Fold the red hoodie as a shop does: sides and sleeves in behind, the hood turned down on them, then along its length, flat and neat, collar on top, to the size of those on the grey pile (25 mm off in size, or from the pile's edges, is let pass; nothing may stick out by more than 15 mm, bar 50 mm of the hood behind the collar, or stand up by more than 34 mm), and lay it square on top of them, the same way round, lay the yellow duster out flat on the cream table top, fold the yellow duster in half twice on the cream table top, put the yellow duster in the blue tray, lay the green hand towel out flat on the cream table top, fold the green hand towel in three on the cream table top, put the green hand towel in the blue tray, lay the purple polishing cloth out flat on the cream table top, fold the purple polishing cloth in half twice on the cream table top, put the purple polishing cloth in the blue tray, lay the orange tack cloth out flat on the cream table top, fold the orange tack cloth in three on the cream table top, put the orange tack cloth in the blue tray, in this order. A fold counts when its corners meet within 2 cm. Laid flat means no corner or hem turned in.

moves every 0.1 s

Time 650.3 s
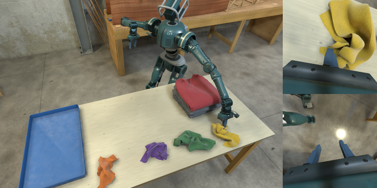C544 R479717638493600494437491422060e458681710 L666783446511594467407498463000e639702529

L500486500501507497514
L499471500501514494540
L501475501501516494540
L500489501502516494540
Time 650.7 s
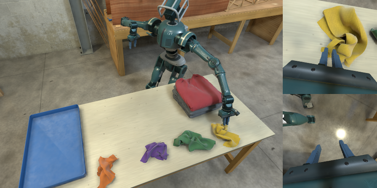C544 R480717638493600494437491422060e458681709 L666775446512593467402505479018e646692531

L500497500502516494537
L500497500502516494500
L500496501502516494500
L499496501501515495500
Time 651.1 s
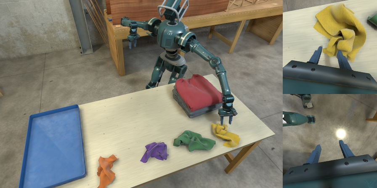C544 R480717638493600494437491422060e458681710 L666773446513593467401515504054e647691532

L499496501501515495500
L500496500502516494500
L501496500502516494500
L499497501502515494500
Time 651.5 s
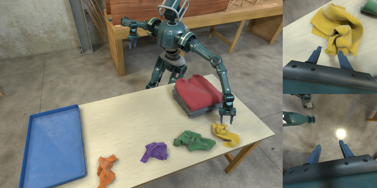C544 R479717638493600494437491422060e458681710 L666772446513593466407523528055e649690533

L499497501502515494500
L499496500502516495500
L500496500502516495500
L500496500502515494500
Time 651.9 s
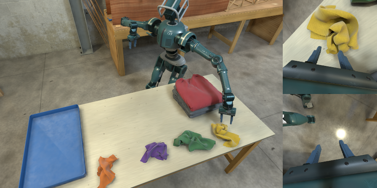C544 R479717638493600494437491422060e458681710 L665770446512593466419529550055e650688533

L500496500501515494500
L499496500501515494500
L499496500502516494500
L499496500502516495500
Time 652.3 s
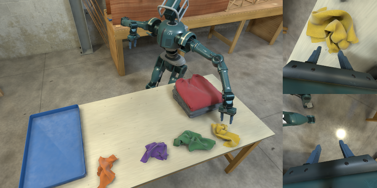C544 R480717638493600494437491422060e458681710 L665768446513593465436535569055e651687534

L501496500502515494500
L501496500502514495500
L500498500501509497500
hold
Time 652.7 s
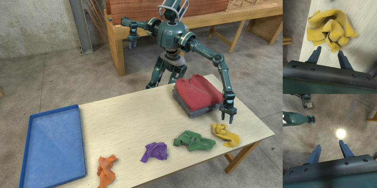C544 R479717638493600494437491422060e458681710 L665767446513593465454537581055e652687535

hold
hold
L501509502501502499500
L502518503501504499500
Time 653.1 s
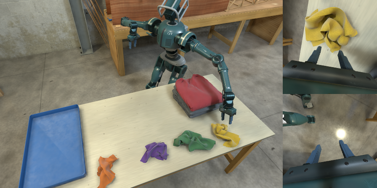C544 R479717638493600494437491422060e458681710 L665769447513593466456536582055e652687534

L502521503501505499500
L502521503501506498500
L503521503501505498500
L503520503501505499487
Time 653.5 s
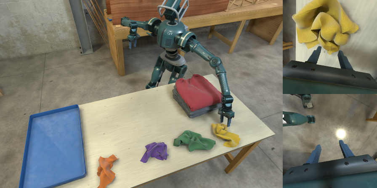C544 R479717638493600494437491422060e458681710 L666779448512593466464536586055e648692532

L502513502
L500506500500501499476
L499502499
L499502500500500500490
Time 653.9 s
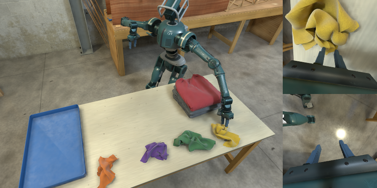C544 R479717638493600494437491422060e458681710 L666782448512593466466536587025e646695532

L500503500500500500490
L500503500500500500490
L500502500500500500491
L500502500500500500493
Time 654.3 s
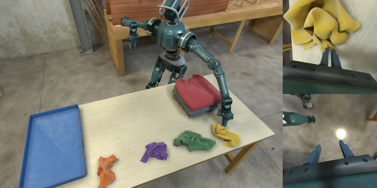C544 R479717638493600494437491422060e458681710 L667783448512593466466536587006e646695532

L500501500500500500495
L500500500500500500494
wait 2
L499502500
hold
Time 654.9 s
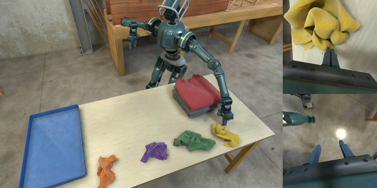C544 R479717638493600494437491422060e458681710 L667783448512593466466536587002e646696531

hold
hold
L498488500500500500500
L497474500499500500500
L498468500498500500500
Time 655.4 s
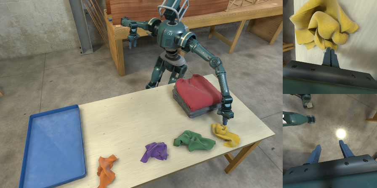C544 R479717638493600494437491422060e458681710 L666777448512593465466537587002e649691533

L499468500498500500500
L499468500498500499500
L500470500
L500481500499500500500
